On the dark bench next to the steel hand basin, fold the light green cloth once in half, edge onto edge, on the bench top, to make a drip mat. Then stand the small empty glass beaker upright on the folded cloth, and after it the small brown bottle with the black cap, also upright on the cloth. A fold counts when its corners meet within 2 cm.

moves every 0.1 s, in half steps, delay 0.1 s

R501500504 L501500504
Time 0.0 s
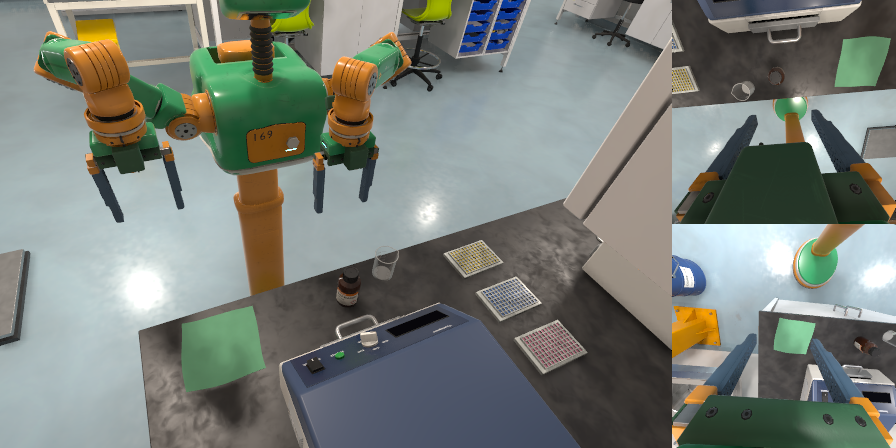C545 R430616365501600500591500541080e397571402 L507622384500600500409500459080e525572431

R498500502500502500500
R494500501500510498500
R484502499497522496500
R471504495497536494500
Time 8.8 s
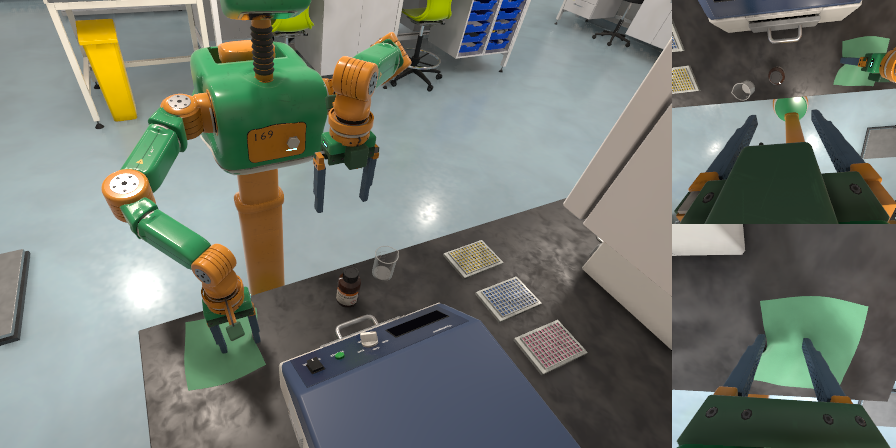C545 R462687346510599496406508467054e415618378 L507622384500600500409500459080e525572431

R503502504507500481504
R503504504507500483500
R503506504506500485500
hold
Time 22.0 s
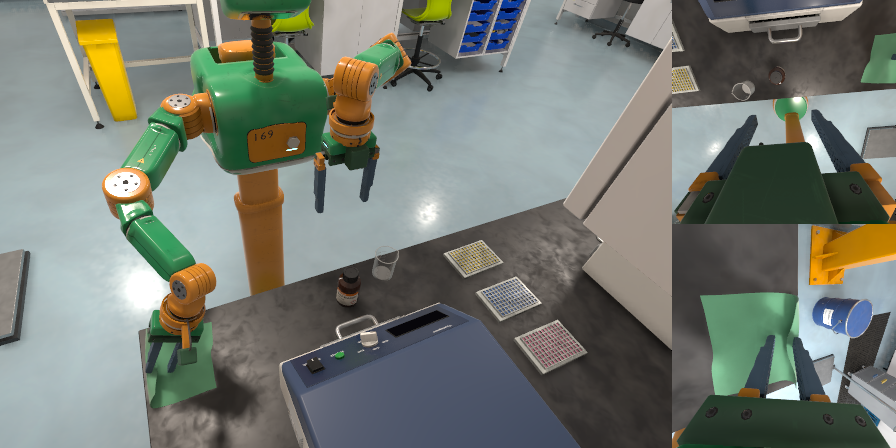C545 R427685331463591483412460475026e415617378 L507622384500600500409500459080e525573431

R482498501501500496490
R488496502501500496484
R494494501501500494500
R498496502501500492500
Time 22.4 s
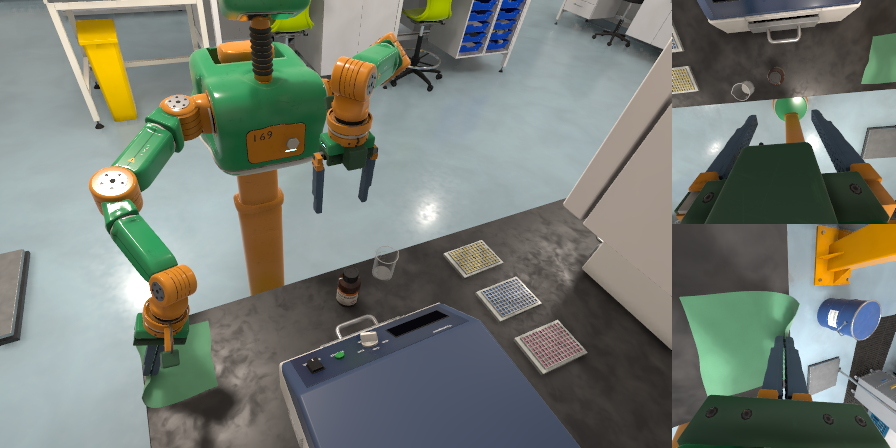C545 R423685330467593483410464475002e411616379 L507622384500600500409500459080e525572431

R500500502503500491500
R503500504503500491500
R505498505501500494500
R505496505501500496500
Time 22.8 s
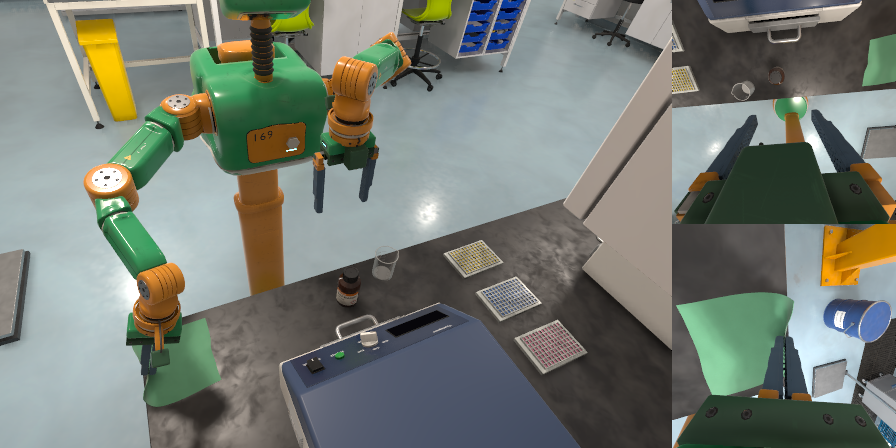C545 R422684330473595485408470474002e409616379 L507622384500600500409500459080e525572431

hold
hold
R503496504499498496523
R503494504501496492532
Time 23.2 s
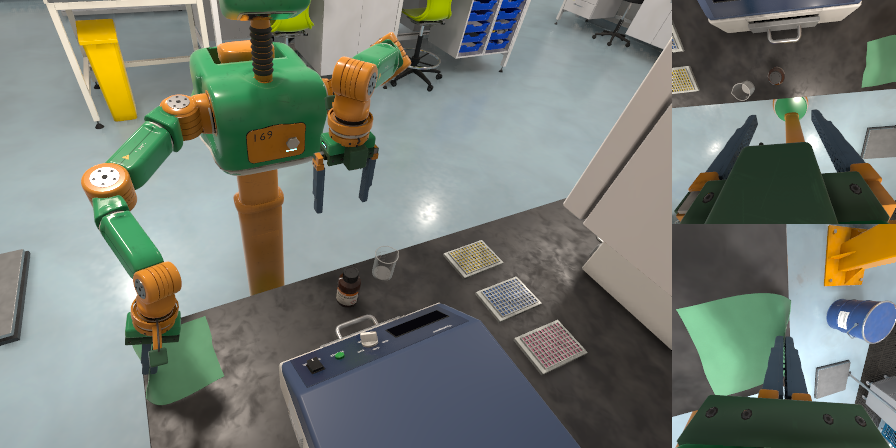C545 R423684330475596486408472474002e408615379 L507622384500600500409500459080e525572431

R503496504500494490500
R503498506500494488524
R505500507500490486500
R508498509499488482514
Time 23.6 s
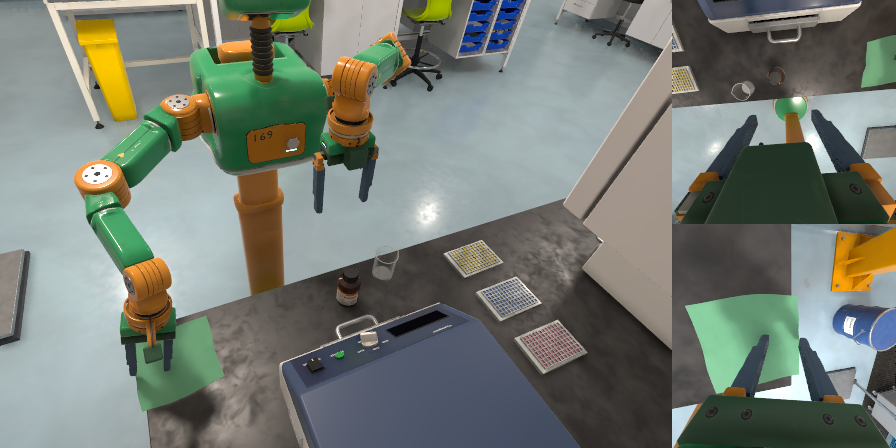C545 R423683330483597485407479470049e404615381 L507622384500600500409500459080e525572431

R508498509501488480500
R505498507501488482507
R505498505500492486500
R503498506500494490500
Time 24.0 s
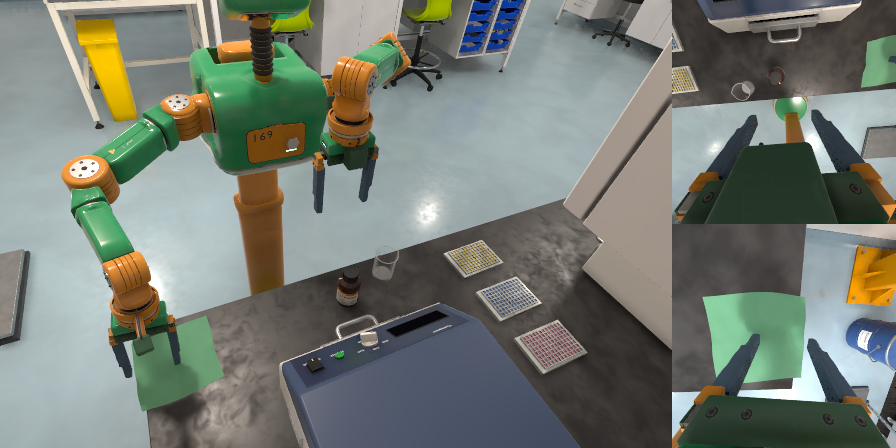C545 R425683331498599484408492462070e398615384 L507622384500600500409500459080e525572431

R503498506
R503498504500500498500
hold
R501500504
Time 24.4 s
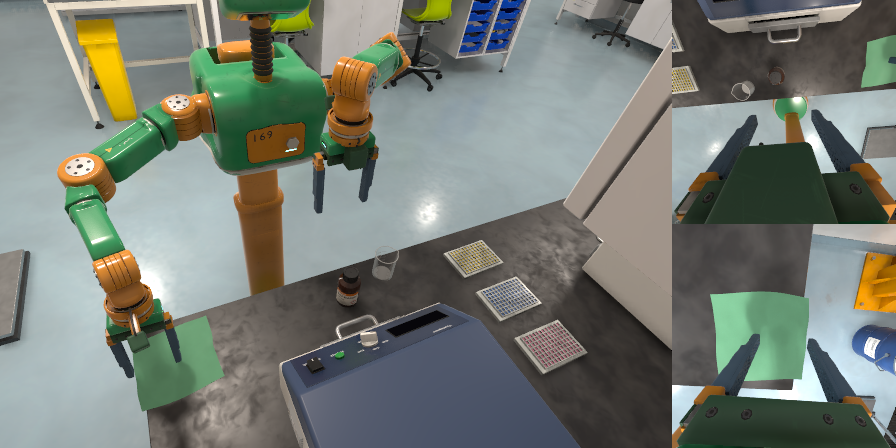C545 R425683331504599484409497459070e397615385 L507622384500600500409500459080e525572431

R501500504500500500503
R498504502503498495500
R498508500504496489503
R498512498507494481500
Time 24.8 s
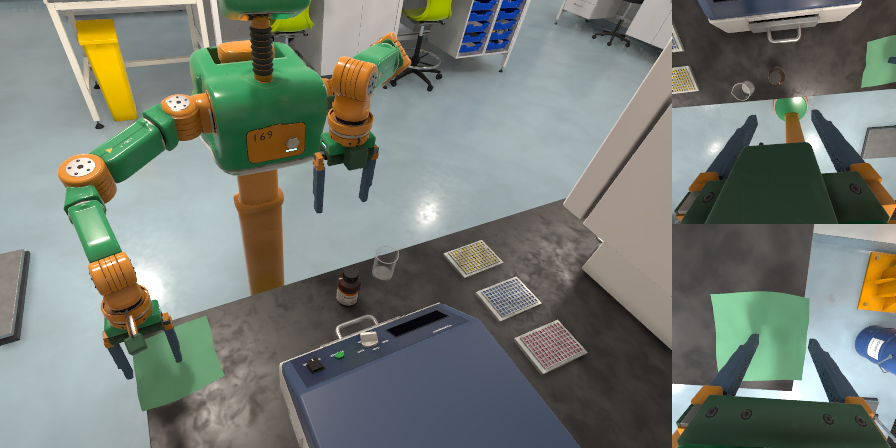C545 R425684331506599486409500458076e397615384 L507622384500600500409500459080e525572431

R496516499508496476500
R498516500506498477500
R502516502505500479500
R503512504505500483500
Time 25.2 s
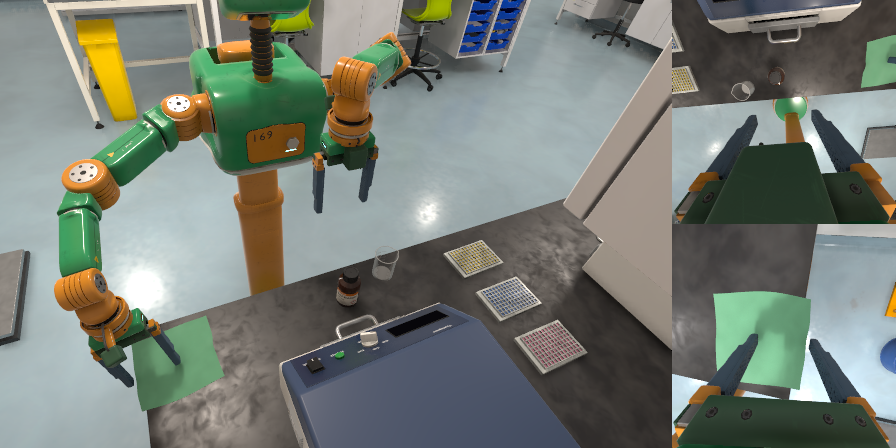C545 R424687330524597492412518457076e398618385 L507622384500600500409500459080e525572431

R503508504504500487500
R503504504
hold
hold
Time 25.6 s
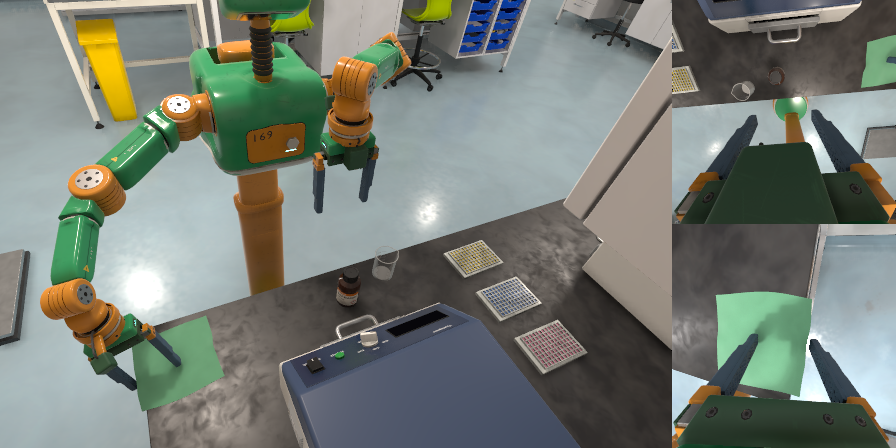C545 R424689330531595494413526457076e400620384 L507622384500600500409500459080e525572431

R501498504500500500500
R501500504
R501502504500500500496
R503504506498500500500
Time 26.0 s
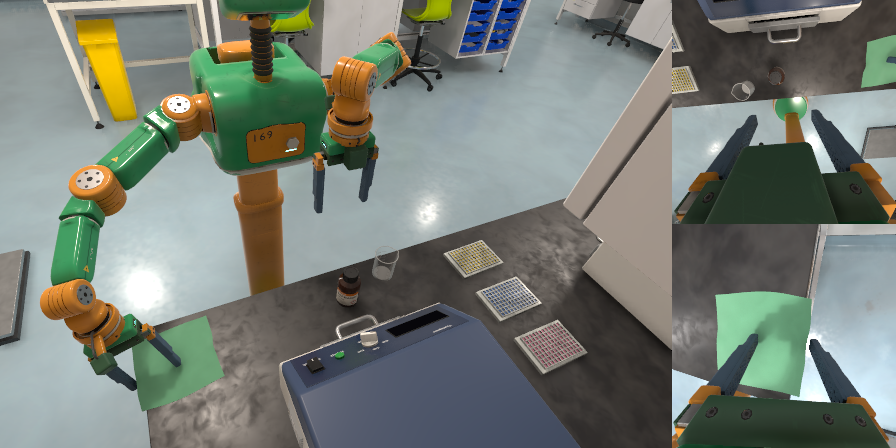C545 R424690330531595495413526457076e400620384 L507622384500600500409500459080e525572431

R503504506498500500493
R505504505500500502500
R505506505501500506496
R505502505496500515500
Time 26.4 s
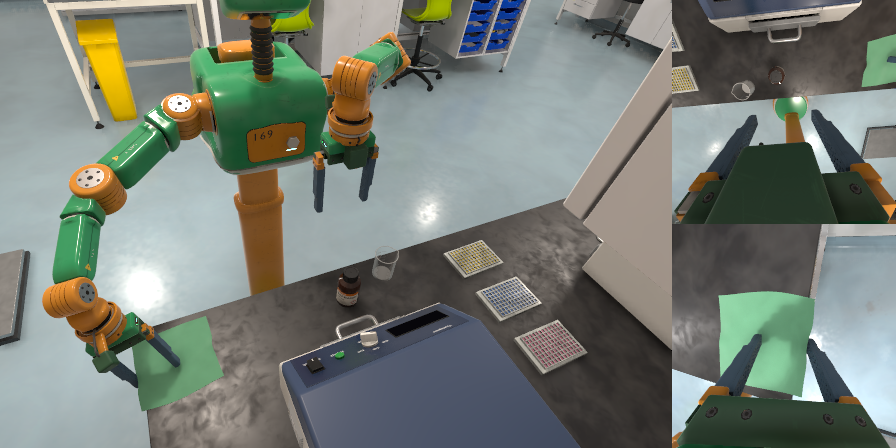C545 R425689331532595494413526457062e400620384 L507622384500600500409500459080e525572431

R503502506492500528497
R503502506491498534500
R501506504493498534496
R503508504495500529500
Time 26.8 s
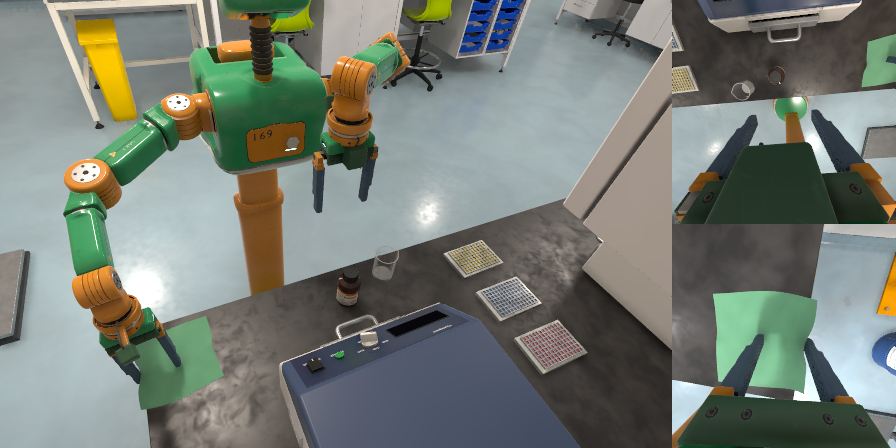C545 R426688331513599490410508456058e399618384 L507622384500600500409500459080e525572431

R505508505494500527492
R505510505497498521500
R503512504500500514500
R498502498500500500500
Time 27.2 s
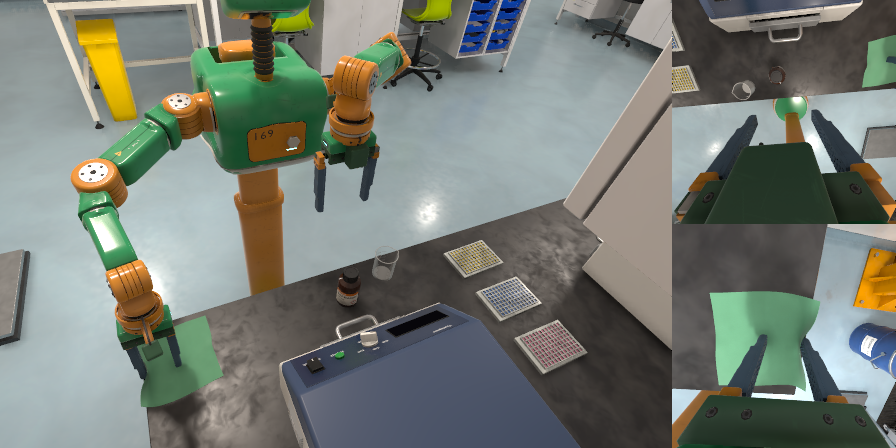C545 R427687332498599488410493456049e402617382 L507622385500600500409500459080e525572431

R498502498
hold
hold
hold
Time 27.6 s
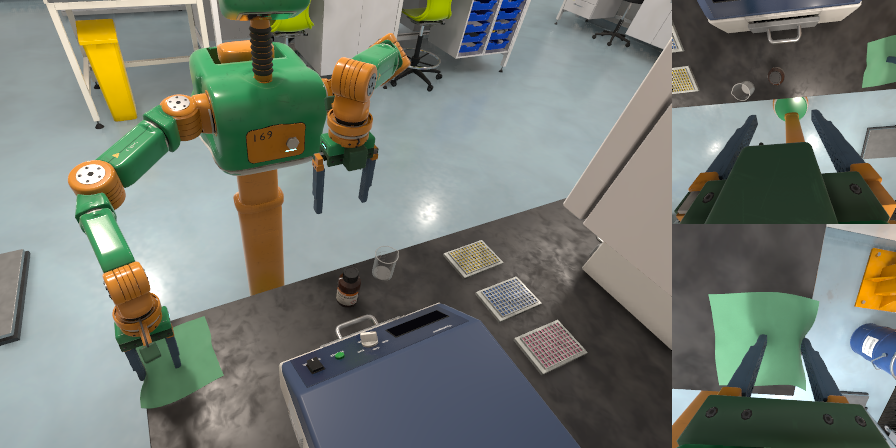C545 R427687331500599488410495456050e402617382 L507622384500600500409500459080e525572431

hold
R500498502500500500460
R498496502500500500490
R501496504500500500490
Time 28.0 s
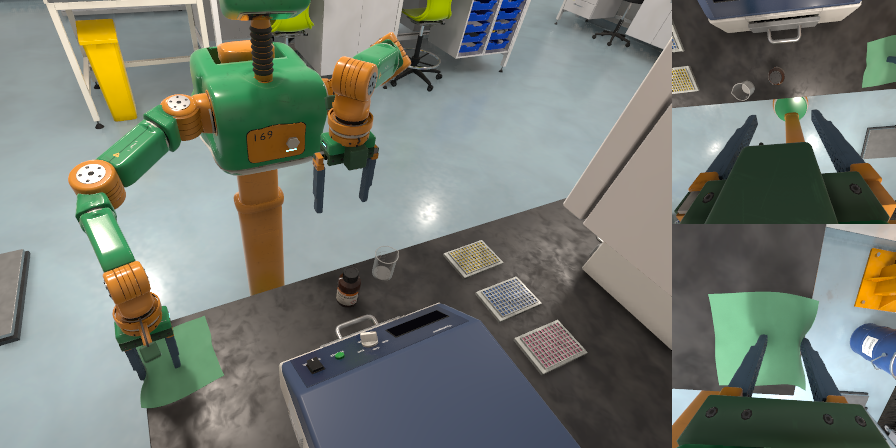C545 R427687331500599488410495456037e401616382 L507622384500600500409500459080e525572431

R501496506498500502466 L503500506
R503496506
R503496504500500500500
hold
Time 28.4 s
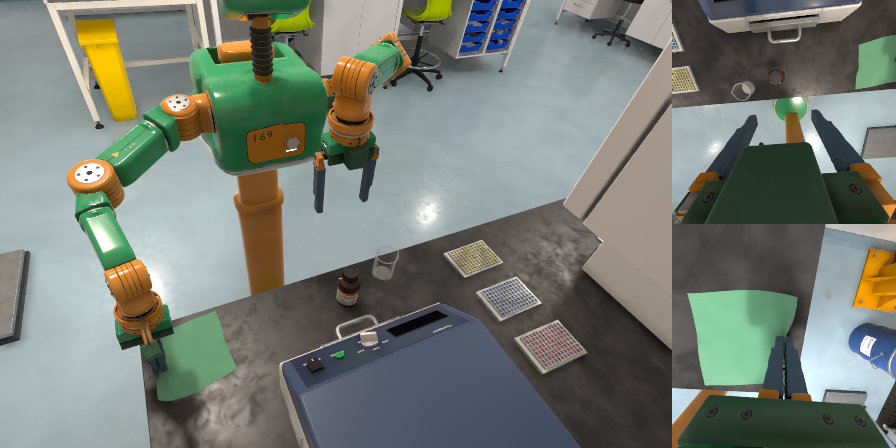C545 R427686332499599488410494456002e401616382 L507622384500600500409500459080e525572431

hold
hold
R507488507497500507500
R512478510494500513500
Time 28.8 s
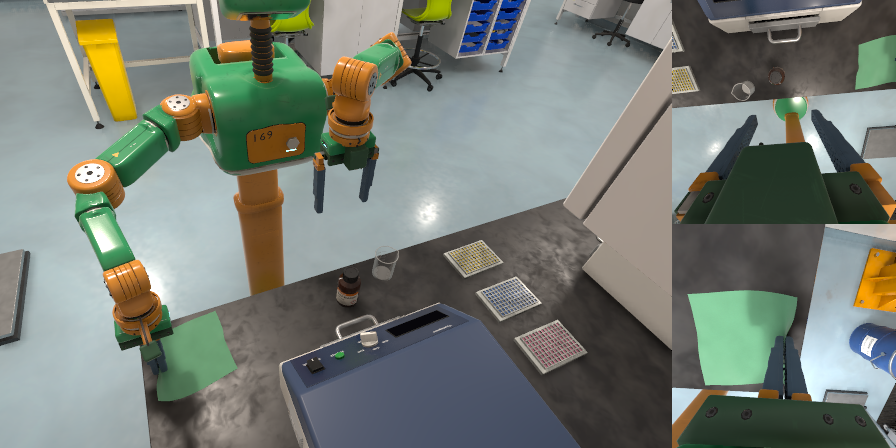C545 R427686331499599488410494456002e401616382 L507622384500600500409500459080e525572431

R519472515495500517500
R523472516495500519500
R525474518495502519500
R530476519495502517500
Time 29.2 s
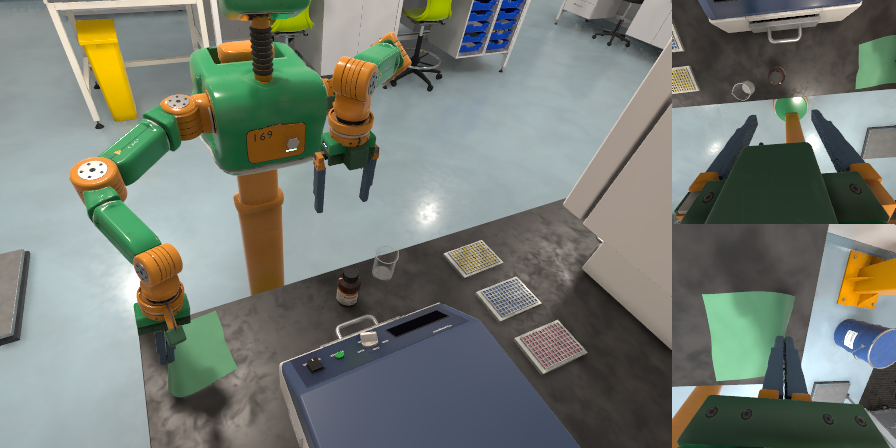C545 R431680334486598483412480457002e404614381 L507622384500600500409500459080e525572431

R532478523496500513500
R537482524499500508500
R537488524499500504500
R537492524499500504500
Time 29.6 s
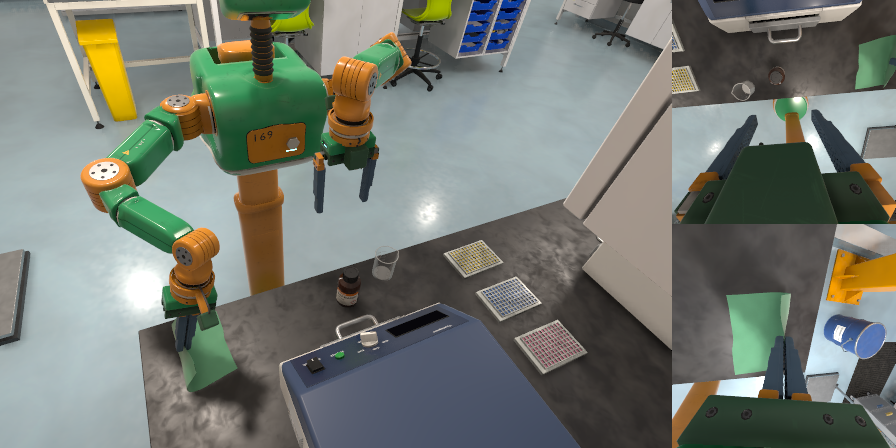C545 R438676338478596481414471458002e410612379 L507622384500600500409500459080e525572431

R532496523
R528498520500500502500
R516500513
hold
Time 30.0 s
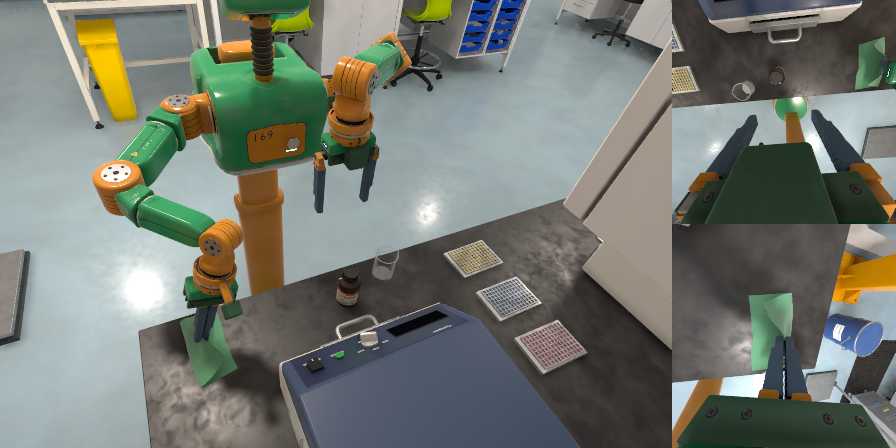C545 R446675342475595480415469458002e415612377 L507622384500600500409500459080e525572431

hold
hold
hold
hold
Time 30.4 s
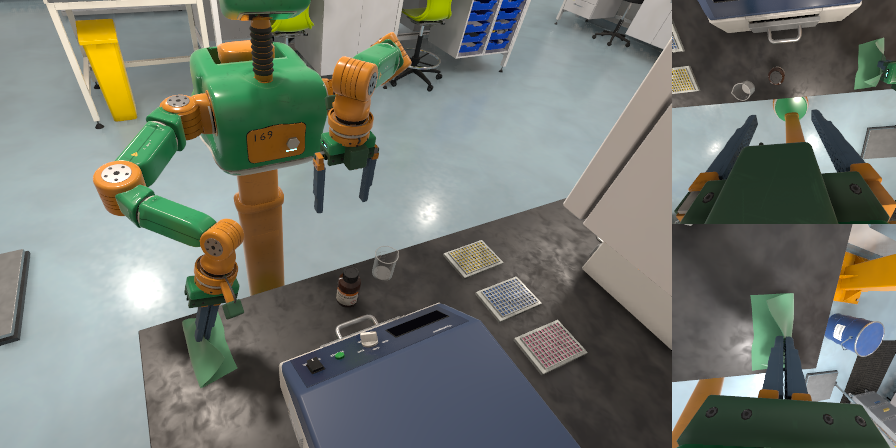C545 R446675342476595480415469458002e415612377 L507622384500600500409500459080e525572431

hold
hold
hold
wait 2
R513506508498500502500
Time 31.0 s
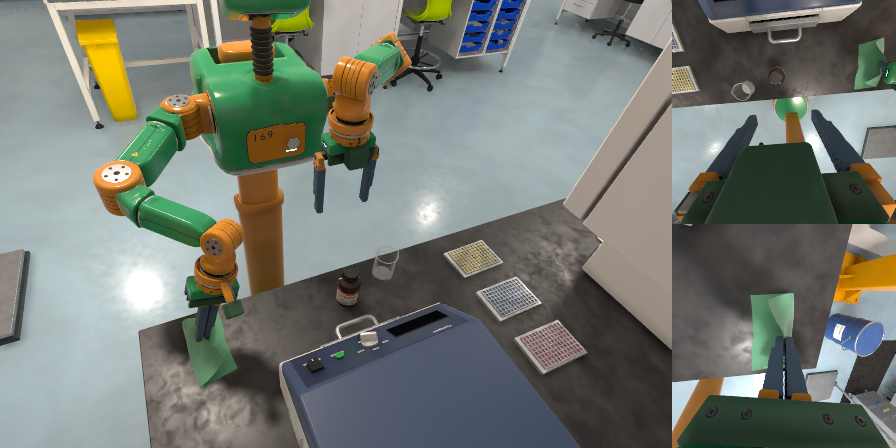C545 R446675342476595480415469458002e415612377 L507622384500600500409500459080e525572431

R525514514497500505500
R527518514497500505500
R522518512496500503500
R512512508
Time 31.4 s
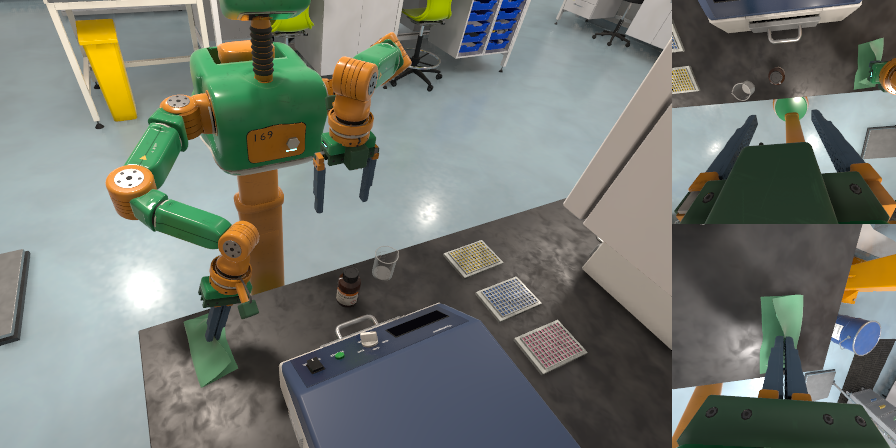C545 R450678344473594479416466459002e419614377 L507622384500600500409500459080e525572431

hold
hold
hold
hold
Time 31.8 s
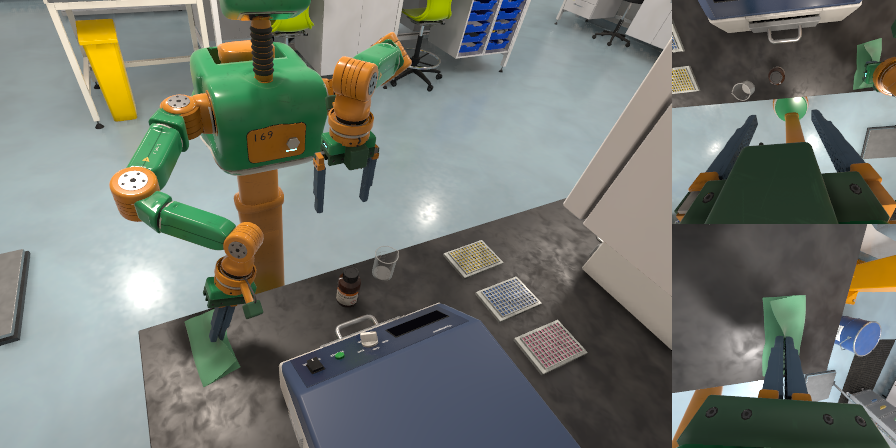C545 R451679345473594478416466459002e420615377 L507622384500600500409500459080e525572431

hold
hold
R501500504500500502500
R507510507499500504500
R512520510497500509500
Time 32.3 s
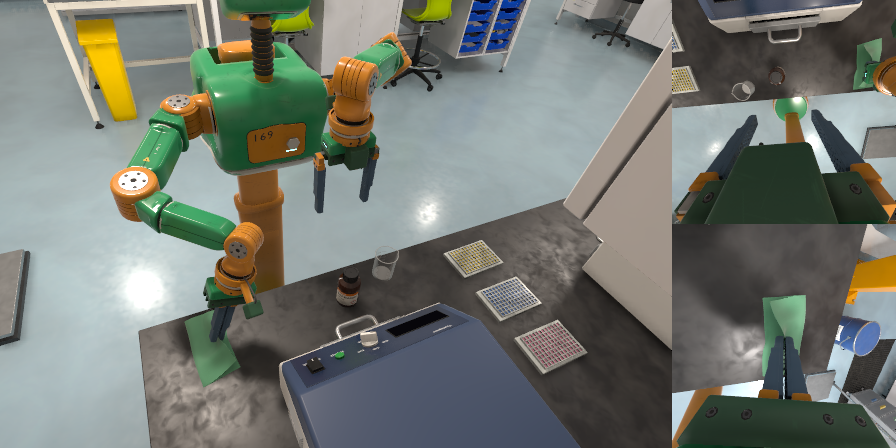C545 R451679345472594478416465459002e421615377 L507622384500600500409500459080e525572431

R512522510495500509500
R512520508495500507500
R507512507
hold
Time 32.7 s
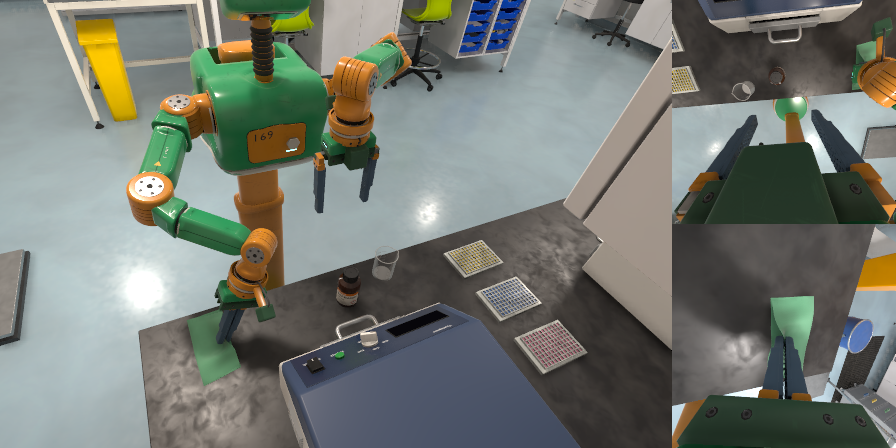C545 R454684346466591476418459460002e427618377 L507622384500600500409500459080e525572431

hold
hold
hold
R501498504500500500514
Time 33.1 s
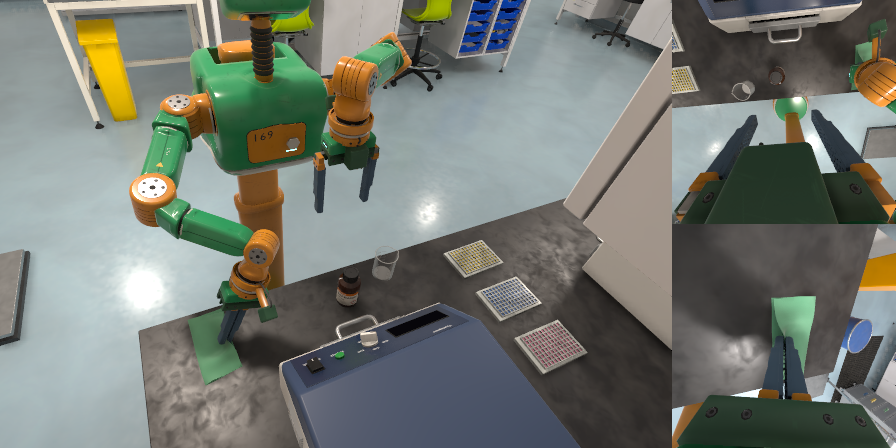C545 R454684346467591476418459460002e427618377 L507622384500600500409500459080e525572431

R505498505
R514486510
R518472513500500500515
R506458509501500492500
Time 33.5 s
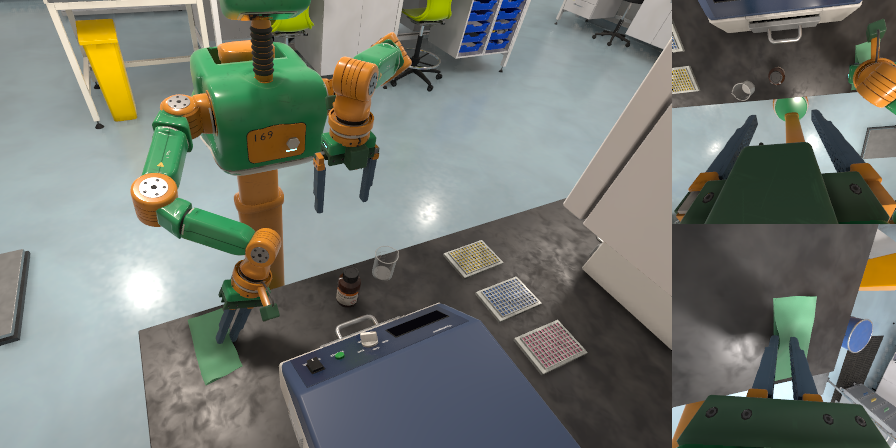C545 R455683347467591476418459460016e428617377 L507622384500600500409500459080e525572431

R490450504503498483522
R476454502506498477500
R469462499506498473520
R471468499503498471500
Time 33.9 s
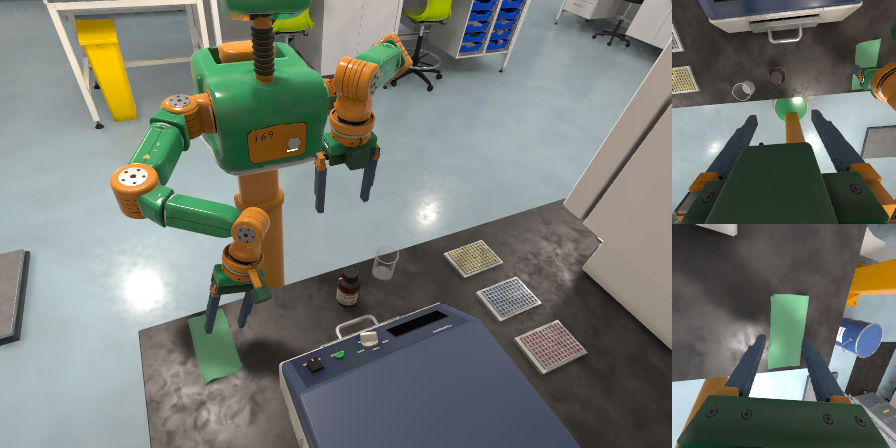C545 R454673348478595478414470458053e419612377 L507622384500600500409500459080e525572431

R474472500504498475508
R482478501505498481500
R490484502504500487500
R496492501
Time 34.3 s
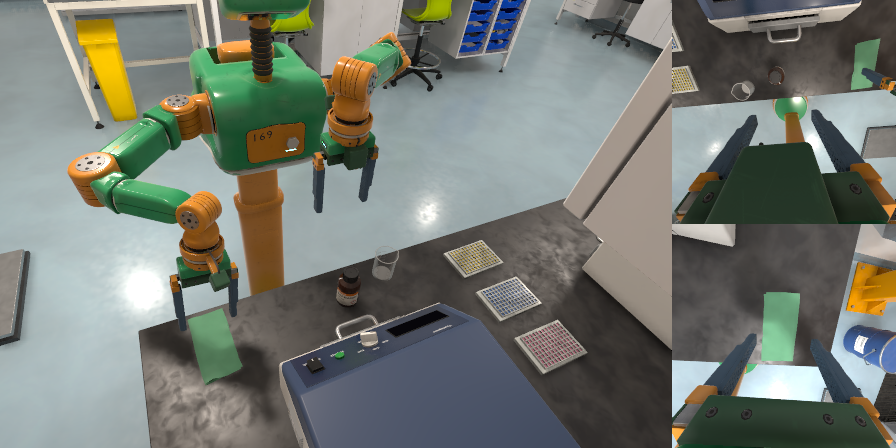C545 R449667347497598480411489456080e404610380 L507622384500600500409500459080e525572431

R498496502
hold
hold
R515498516498496498500 L518502513
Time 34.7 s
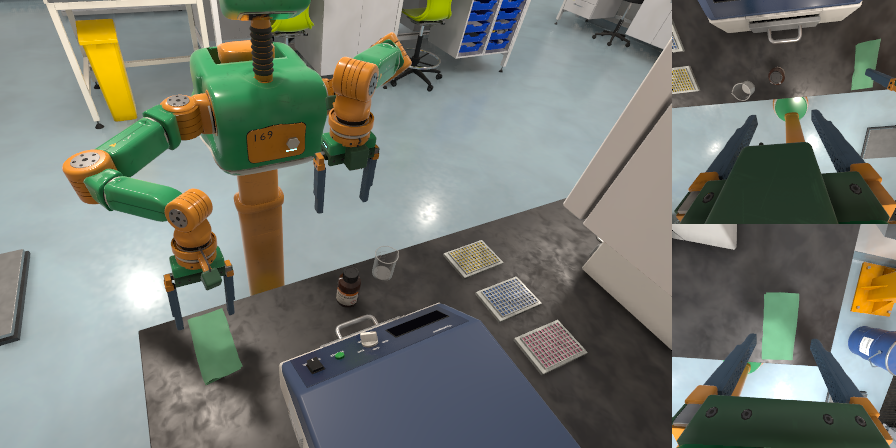C545 R448666347500598481411491456080e403610381 L507622384500600500409500459080e525572431

R536494533497490494500 L540502522
R557488547494486491500 L564502532
R571484559494482489500 L582504539
R578482566494478489500e527492489 L590504544e552504542
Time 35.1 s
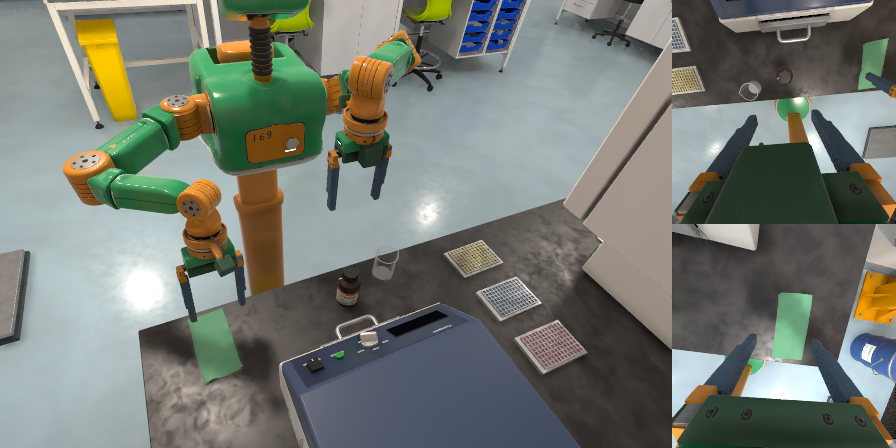C545 R455664353505597478413493451080e404610381 L515622387500600500409500459080e532572436

R581480570492476487500 L595504545e548506545
R579480570491474485500 L595504545e545512541
R579482570493474485500 L593504547e541518540
R581482572493474483500 L593504545e535520537
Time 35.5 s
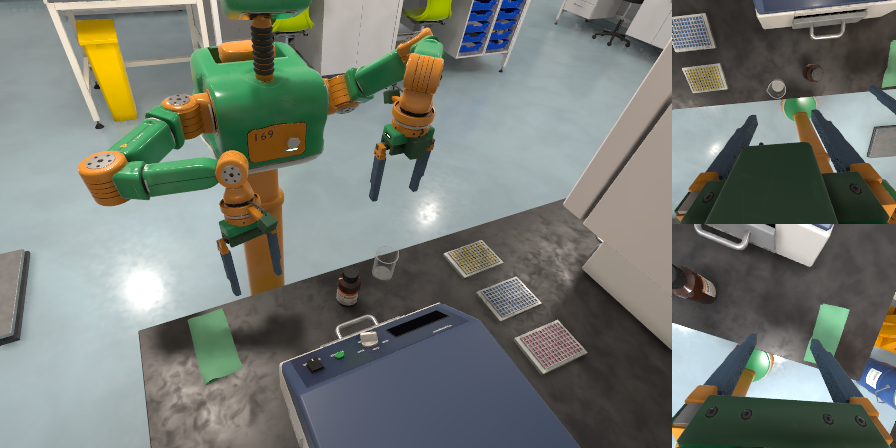C545 R473660367518595473423497436080e411608378 L536623396499600499409499459080e544574446

R583482571493472483500 L593504545e527516530
R585484569493470483500 L586504542
R586488567493470483500 L575504538
R588492564491472483500 L560504531
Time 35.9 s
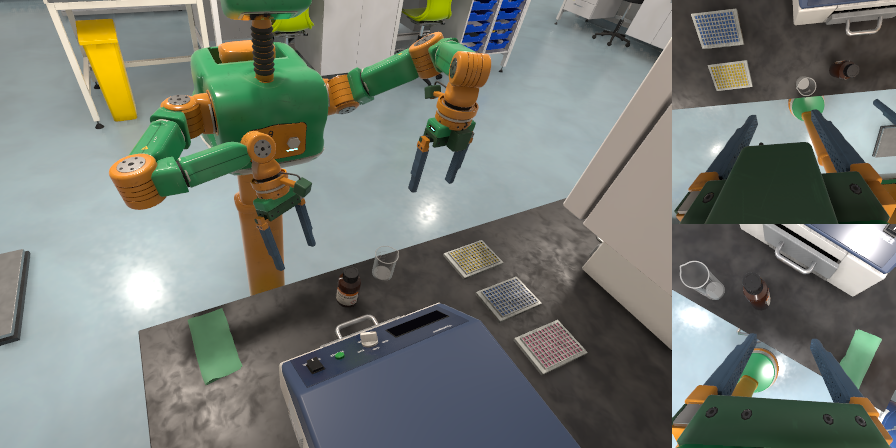C545 R491656382534590473437500422080e425608376 L556624405499600499409498459080e552578455

R591498558491472481500 L540502522
R594506551493472481500 L520500511
R592514541493474483500
R587526526494478487500
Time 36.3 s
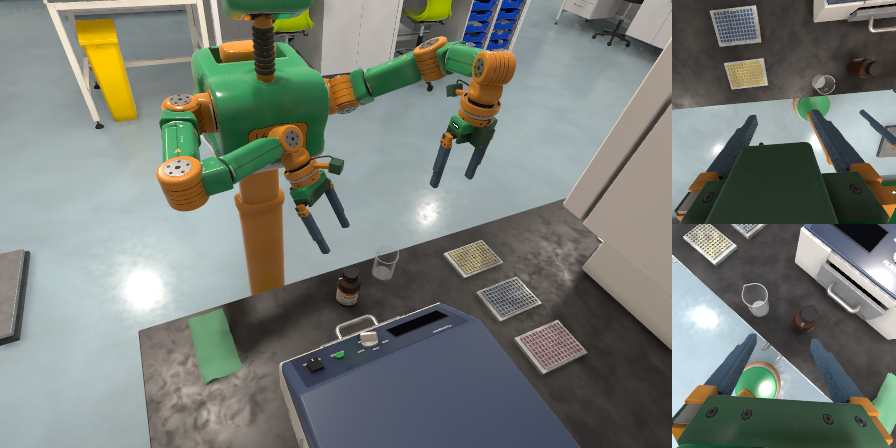C545 R512656395550583475455500411080e442610379 L566624410499600499409499459080e554580457

R577532513496484488500
R560530506498488490500e527520516 L498498502502500500500
R539520502499492492500
R516510501
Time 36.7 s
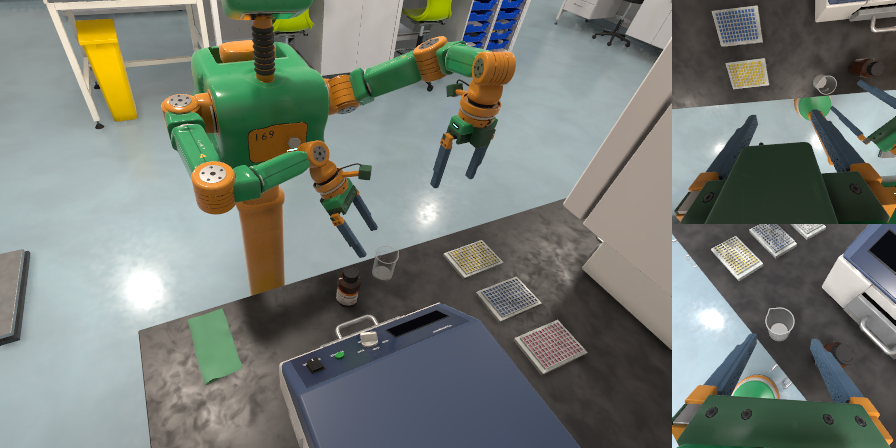C545 R529663398558579479466500406080e451615383 L566624410500600500409500459080e554580457

L494500501
R498500500
hold
hold
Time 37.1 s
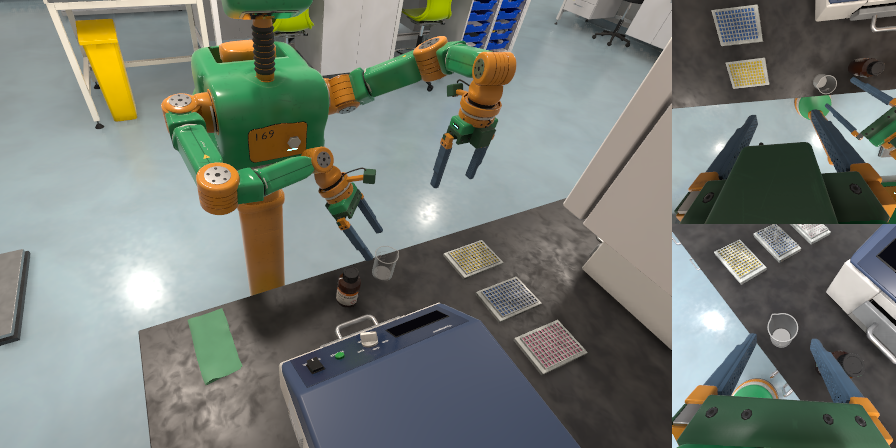C545 R532664398560578480468500405080e452616384 L566624409500600500409500459080e554580457

hold
hold
L494498503
R494498501 L492498503
hold
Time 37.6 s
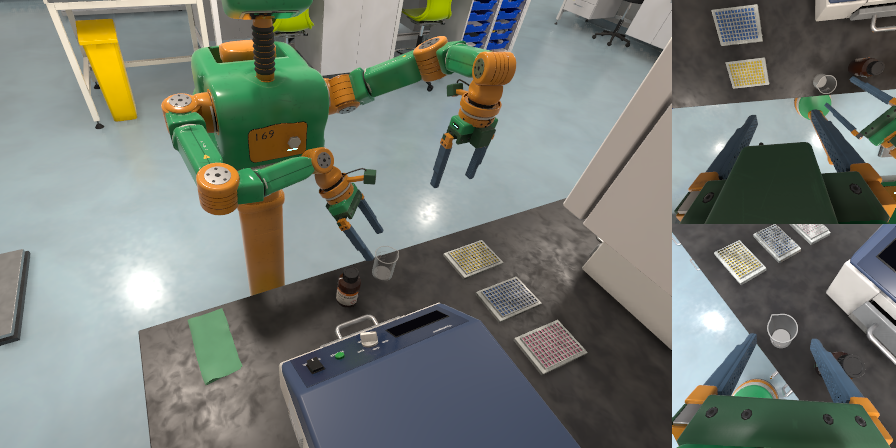C545 R532664398560578480468500405080e452616384 L566624410500600500409500459080e554580457

hold
hold
R510514498
R524530498
R530536497
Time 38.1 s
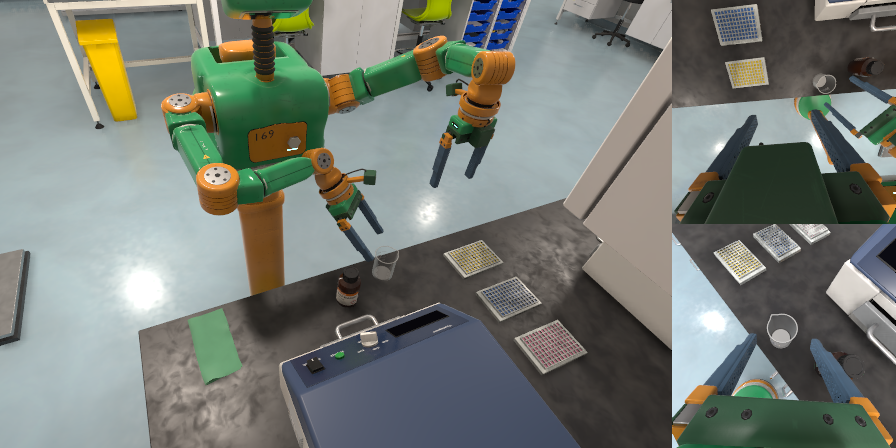C545 R533665398560578480468500405080e453616384 L566624410500600500409500459080e554580457

R530538495
R525536494
R521534492
R519532493
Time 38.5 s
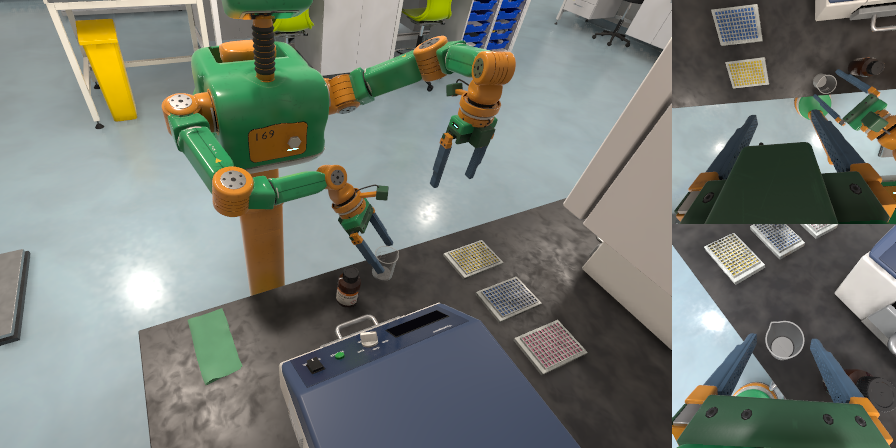C545 R539673397559578480468500405080e457621388 L566624410500600500409500459080e554580457

R517526495
R508514497
R500504500
hold
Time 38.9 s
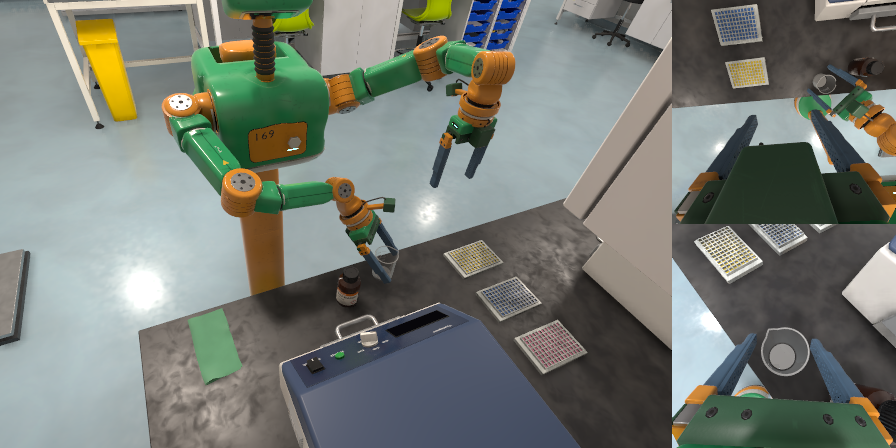C545 R544680395559578480468500405080e460624391 L566624410500600500409500459080e554580457

R496498503500500500464
hold
hold
hold
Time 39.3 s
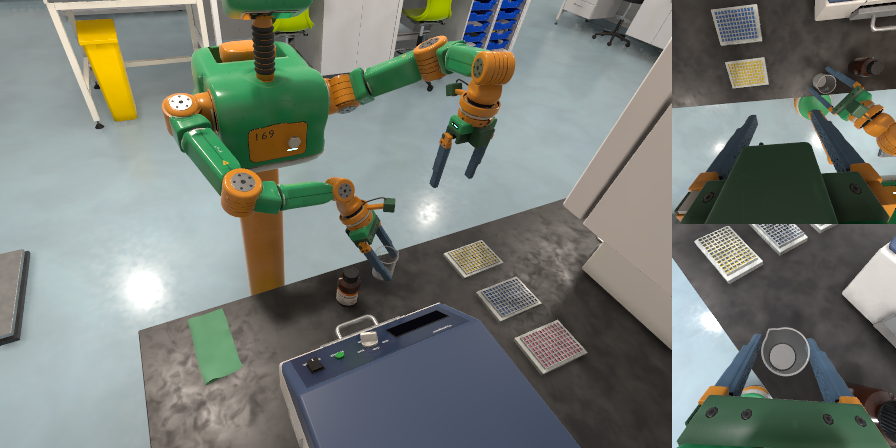C545 R544680395559578480468500405055e460624391 L566624410500600500409500459080e554580457

R496496501
R491480497
R487460494500500500491
R485454494
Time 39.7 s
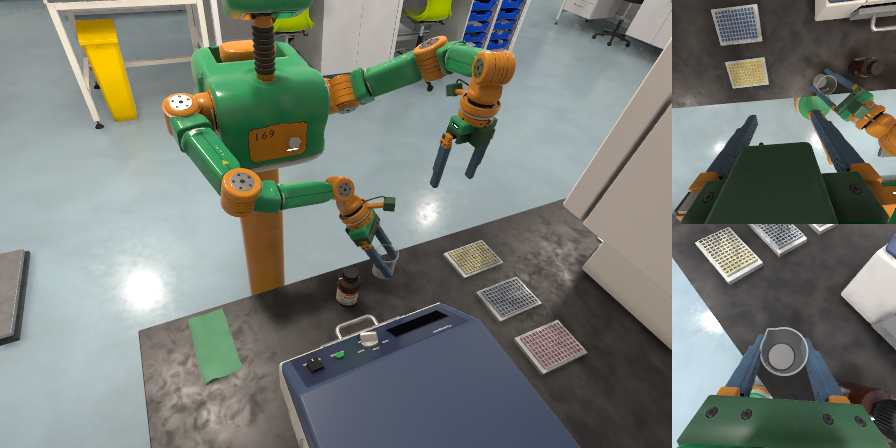C545 R543678395559578480468500405051e459623390 L566624410500600500409500459080e554580457

R487460494
R491476497
hold
hold
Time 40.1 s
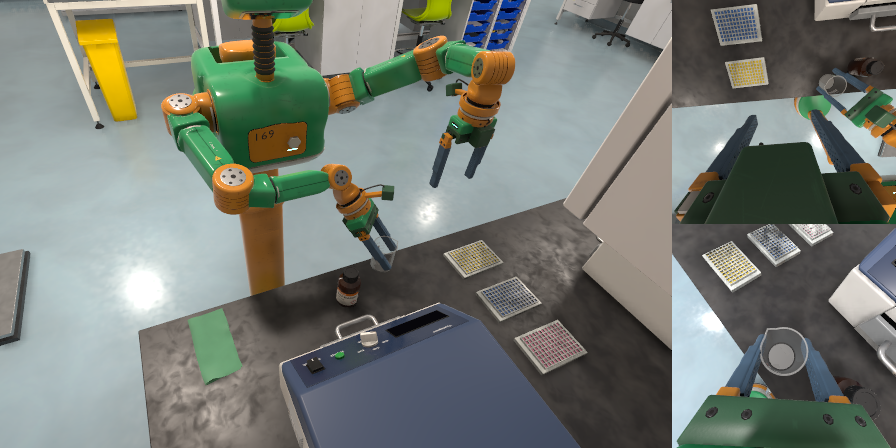C545 R541670393559578480468500405051e457619388 L566624410500600500409500459080e554580457

hold
hold
hold
R482482501
R466462504
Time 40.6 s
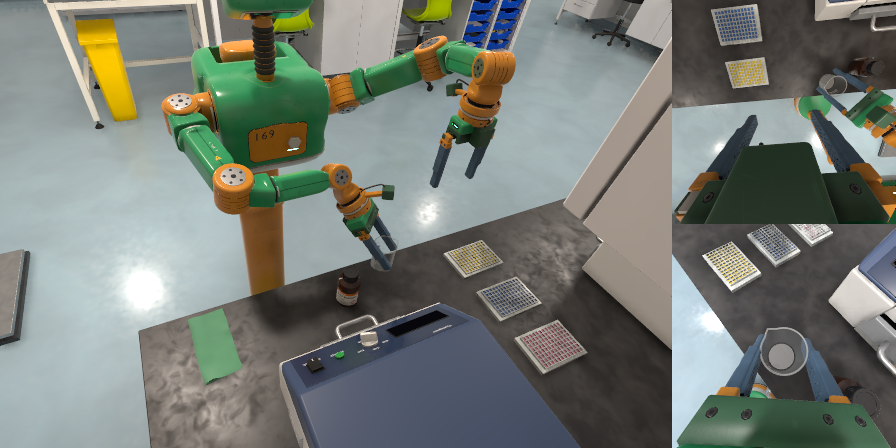C545 R541670393559578480468500405051e457619388 L566624410500600500409500459080e554580457

R452444504500502500500
R438432502498504500500e463456474
R426430496498506502500
R418436485500508502500
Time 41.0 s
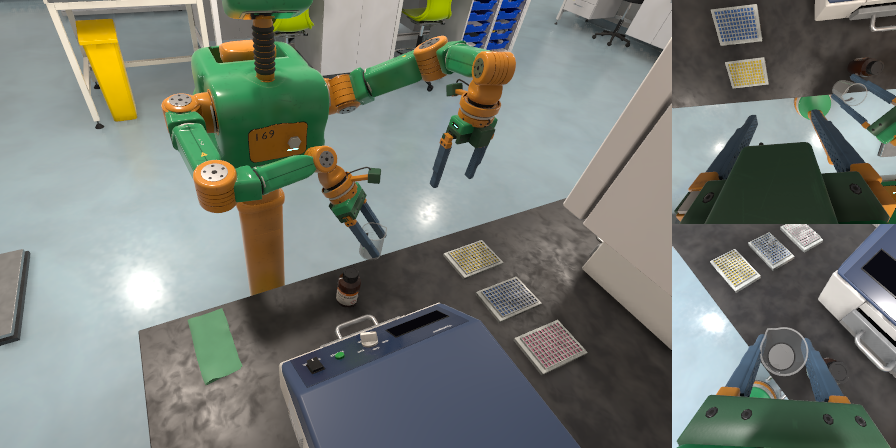C545 R531658394560577478466500406051e450612382 L566624410500600500409500459080e554580457

R412452470500512502500
R409472454500514502500
R411492442500518502500
R414510433500520502500
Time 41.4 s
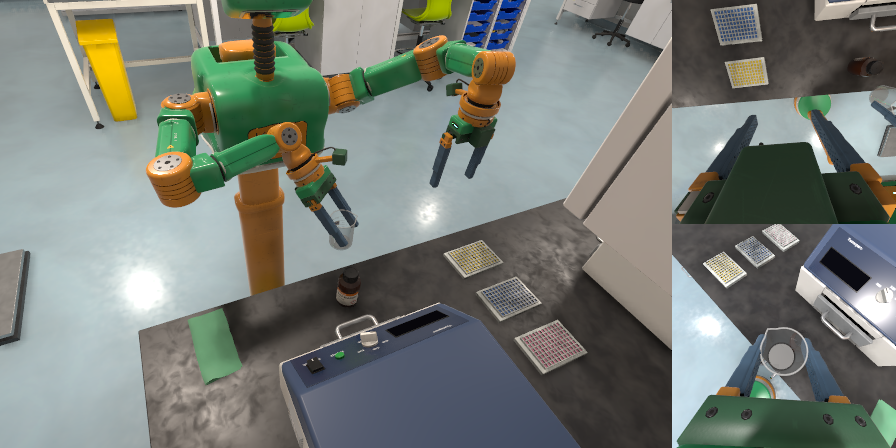C545 R513647387558577474459500409051e434607377 L566624410500600500409500459080e554580457

R419524428500520502500
R423532428498520502500
R425536427498520502500
R425538425500520502500e424512521
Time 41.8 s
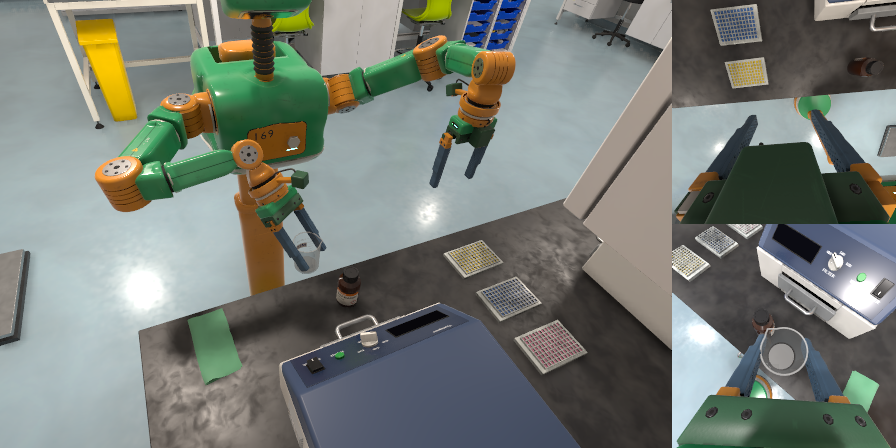C545 R496651372554577467447501415051e415610377 L566624410500600500409500459080e554580457

R425538425500520500500e431506526
R425536427498520500500
R423536430498520502500
R421534428498522500500
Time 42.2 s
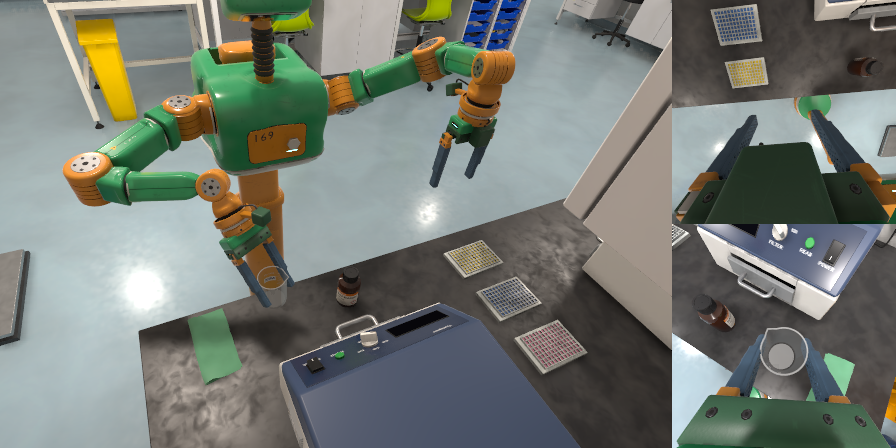C545 R479660355549577460435501424051e399613383 L566624409500600500409500459080e553580457

R419530430498522500500
R420530434500520502500
R432536443500518502500
R448544454498514500500
